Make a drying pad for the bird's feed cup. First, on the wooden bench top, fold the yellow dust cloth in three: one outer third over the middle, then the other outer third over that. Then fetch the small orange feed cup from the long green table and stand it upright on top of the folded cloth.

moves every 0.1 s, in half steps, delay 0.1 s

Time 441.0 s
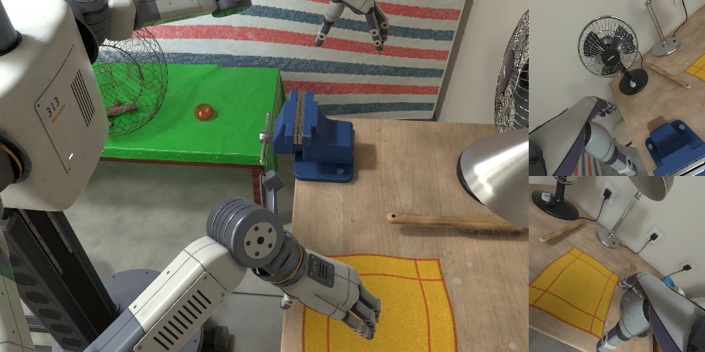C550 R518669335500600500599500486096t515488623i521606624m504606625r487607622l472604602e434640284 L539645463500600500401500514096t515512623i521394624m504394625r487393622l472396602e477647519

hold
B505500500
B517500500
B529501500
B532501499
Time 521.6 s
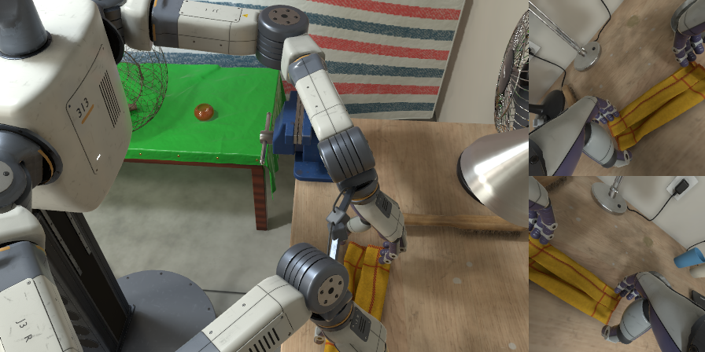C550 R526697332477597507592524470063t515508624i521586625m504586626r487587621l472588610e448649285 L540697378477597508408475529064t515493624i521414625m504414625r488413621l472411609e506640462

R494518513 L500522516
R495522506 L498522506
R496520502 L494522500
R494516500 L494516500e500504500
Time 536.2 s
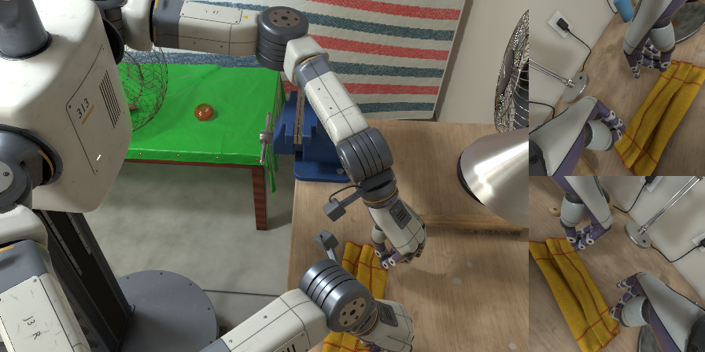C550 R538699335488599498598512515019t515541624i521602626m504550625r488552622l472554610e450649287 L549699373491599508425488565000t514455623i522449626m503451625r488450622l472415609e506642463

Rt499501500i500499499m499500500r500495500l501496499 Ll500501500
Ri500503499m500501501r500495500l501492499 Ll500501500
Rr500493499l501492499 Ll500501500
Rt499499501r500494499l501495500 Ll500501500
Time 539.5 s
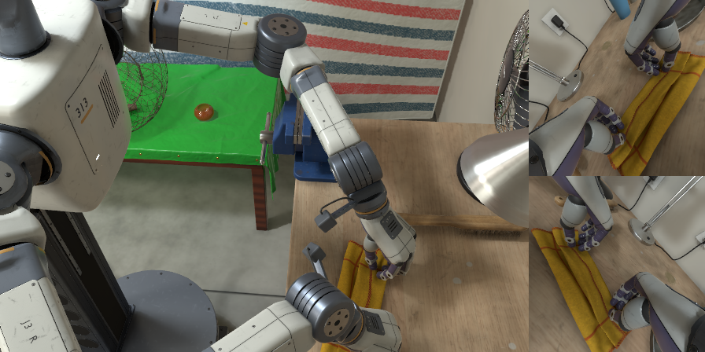C550 R535707336491600499599509515004t515537624i521556625m504556625r488557621l473560609e447652286 L548707373493600506426491566005t515463625i521444625m504444625r488443622l472441609e505646464

R498510499t500499501i501501501 Li499499500
hold
L502510501
L502510501
Ri500503501 Lm501499501
R496510499500500500500t500494500i500508501m500506500r500505500l500505500 L500510503t500506500i500492501m501493501r500494500l500494500
R487508497501500496500t500484499i500518500m500514500r500510500l499513500 L491508511497498497500t500515499i500483500m501483500r500491499l500491500
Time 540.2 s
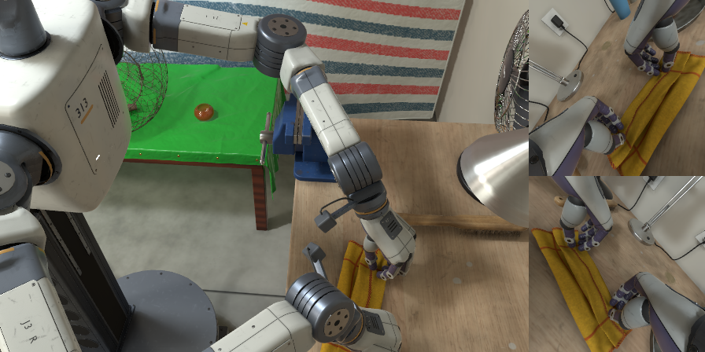C550 R535707336491600499599509515006t515536625i521556625m504558625r488559621l473561609e447653286 L548707373493600506426491566006t515464624i520443625m505443625r488441622l472439609e505647464

R477508496501500490500t500482499i500520500r500510500l500510500 L484506518492498493500t500517499i501481500m500482500r500490500l500490500
R480506496t500484499i500519500r500508500l500507500 L487504515t500514499i501482500m500484500r500492500l500492500
Ri500513500 L493506508497500497500i501489500
Lt500499500m500495500r500499500l500499500
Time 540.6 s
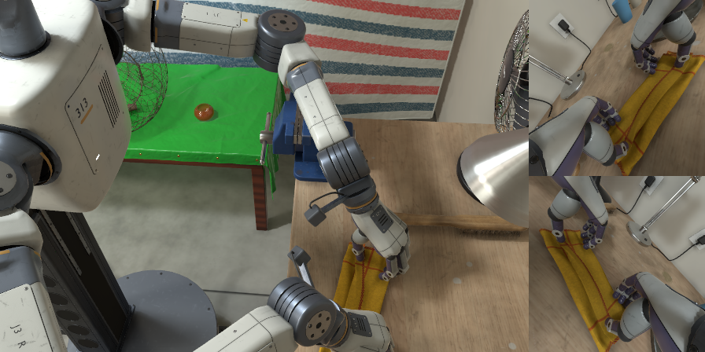C550 R532707335496600499599504515039t515519624i521574625m504570625r488569621l473572609e443653284 L545707375497600503425496566041t515480623i521425624m505425624r488430622l472429609e505648469

Rt500508500i500500501m500499500r500498500l500498500 Lt501486499i500506500m499503500r500501500
Rt501519498i500493500m500497499 Lt502477497i499511500m499507500
Rt502526495i500489499m500495499 Lt502478495i499513499m500507500
Lm500505500l501501500
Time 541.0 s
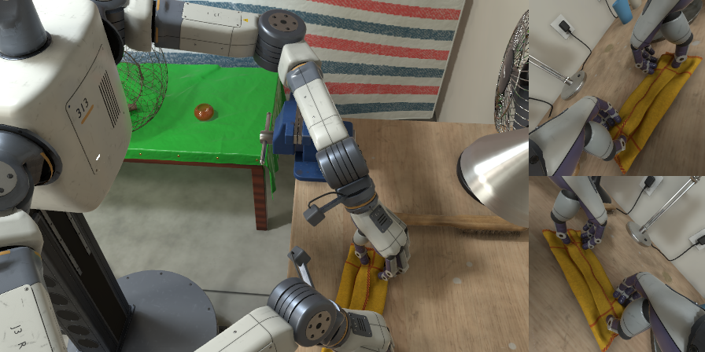C550 R532707335496600499599504515020t516534622i521570624m504567624r488568621l472570609e442652283 L545707375497600502425497566015t517461621i521433624m504430624r488431622l472428609e505648470

R498504499t501511497i500493499m500496499r500498500l500498500 Lt500494499i500506499m500504500r500503500l501504500
Rt500500501i500497500m500497500r500496500l500496500 Lt499502502i500502500r500504500
Rt499495503i500500501l500496500 Lt499506503i500499501r500504500l500504500
Rt499493503m500499501r500497500l500496500 Lt499507503r500504500l500503500
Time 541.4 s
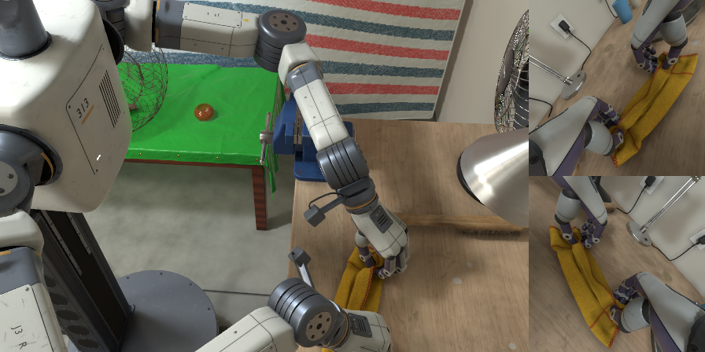C550 R532707335496600499599504515007t517542620i521565624m504564624r488565621l472567609e442652283 L545707375497600502425496566008t516458621i521436624m504433624r488434622l473432609e505648470

Rt499494502i500501501r500497500l500497500 Lt499506502m500500501l500503500
Rt499495502 Li500498501
Rr500498500l500498500 Lt500503501r500501500
Rt500497501 Lt500503501l500501500
Rr500499500 Lr500501500
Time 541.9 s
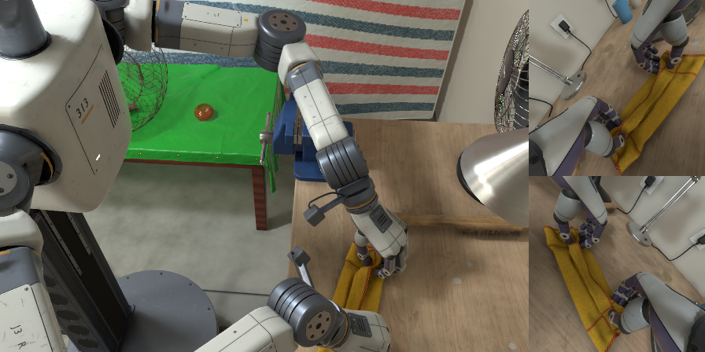C550 R532707335496600499599504515015t516534623i521565625m504563625r488561621l472563609e442652283 L545707375497600502425496566015t515465623i521436625m504434625r488438622l473436609e505648470

Ri500502501 Lt500502501
R500504500501500498500t500497501 L502504501500500500500t500503501
R498500499502500489500 L499500502492500491500
R497496497503500479500r500499500 L497498503486500483500r500501500l500501500
R496498499503500481500m500499500l500499500 L497500503489500485500
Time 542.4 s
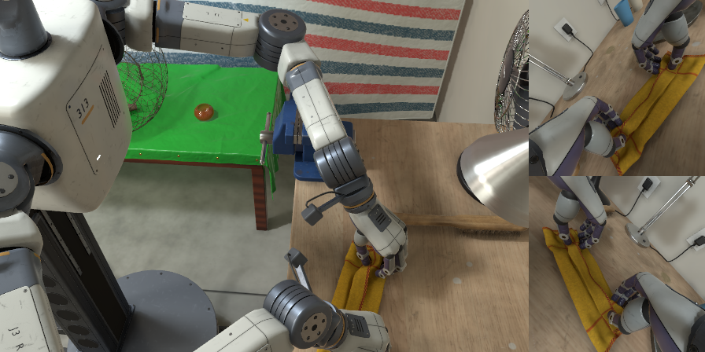C550 R532706335503600500599497515017t516533624i521567625m504563625r488560621l472563609e439653282 L545707375503600498425504566017t516466624i521434625m504434625r488438622l473436609e505649473

R497502500 L499504502
Rt499499500
hold
hold
R503486500 L502488501
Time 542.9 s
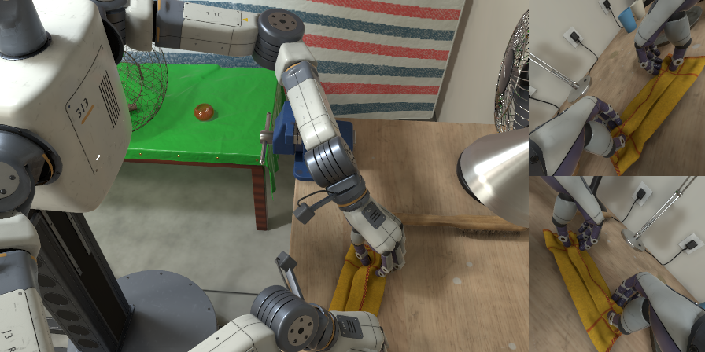C550 R532706335507600501599493515017t516533624i521567625m504563625r488560621l472562609e438653281 L545707375506600495425507566018t515466624i521434625m504434625r488439622l472437609e505650474

R504472498500502500500 L503474500
R505468497500510503500 L506470500502492504500
R505480497501518508500t500492501i500503500m500507501r500508500l500509500 L508478499503486508500t500508500i500496500m500497500r500492500l500491500
R507490498501524511500 L510486498505480510500t500509500
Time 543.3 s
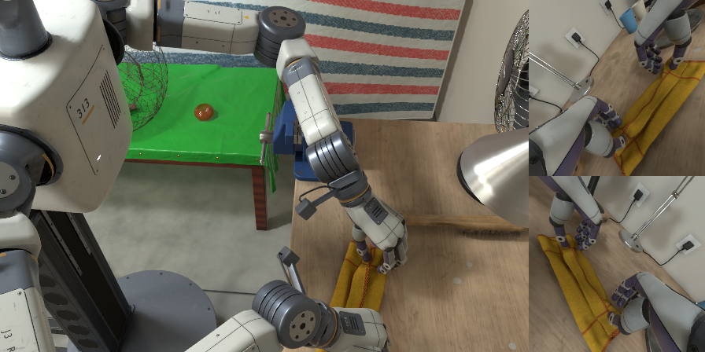C550 R532702335506600501599494510019t515531624i521567625m504563625r488560621l472562609e439652282 L546702376504600496423505563019t515468624i521434625m504433625r488439622l472437609e505647473

R510494495499526513500t500494500i500502500r500509500l500508500 L513492498506478508500r500493500l500493500
R510496495499528513500m500502500 L514494499508476509500
R508496494499526513500 L513496501506476511500
R507496495499526510500 L513494501506478511500
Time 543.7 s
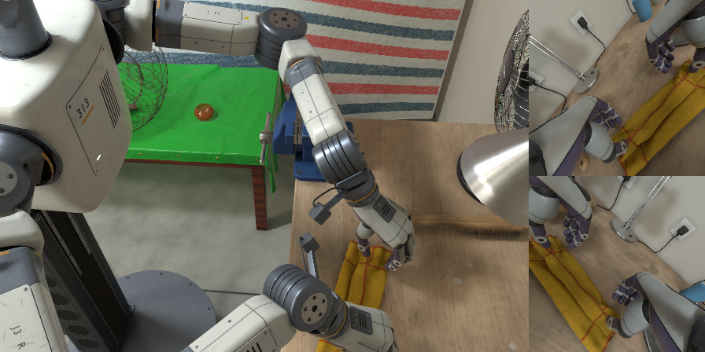C550 R534701334498600501600502495030t515524624i521570625m504569626r488570621l472571609e443652284 L548701375498600500415499553031t515476624i521430625m504431625r488430622l472428609e506646469

R507496495499524510500 L511494499506480508500
L508496499503488505500
R503498497500506503500
hold
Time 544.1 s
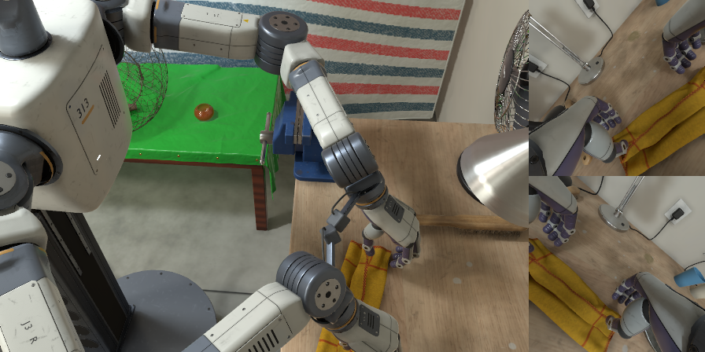C550 R534700333492600502598508480031t515524624i521570625m504570625r488571621l472572609e448652286 L550700375492600503409491541031t515476624i521430625m504431625r488430622l472428609e506645464

hold
hold
L489506498503492500500t500495500i500504500m500504500r500505500l500505500
L479510497503488500500e500498494
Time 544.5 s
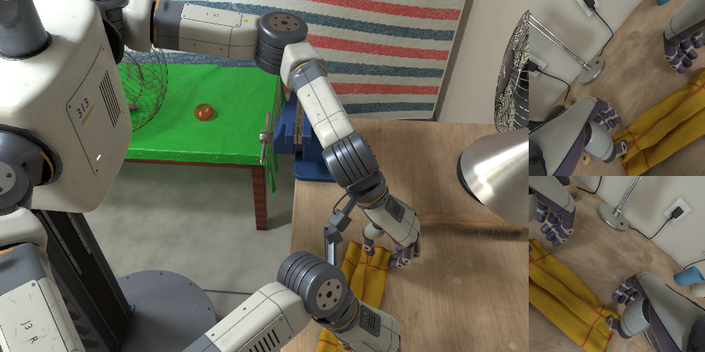C550 R535700333492600502597508479031t515524624i521570625m504570625r488571621l472572609e448652286 L550700376492600503409491541031t515476624i521431625m504431625r488430622l472428609e506645464

L481512497501490498500t500495500i500504500m500504500r500505500l500505500e500500494
L492512501t500496500i500504500m500504500r500505500l500505500e500500500
L497514500t500496500i500504500m500504500r500505500l500505500e498506499
L500516500i500504500m500504500r500505500l500505500
